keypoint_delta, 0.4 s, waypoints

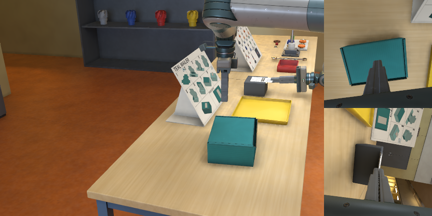R 560 654 1904, -92 11 37, -10 -99 4, 1. L 213 525 1342, 0 100 -1, 25 1 97, 0. Base. Camera 1511, -2 38 92, 100 5 0

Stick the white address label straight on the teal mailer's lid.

R501495500498495500500504499 B500500500
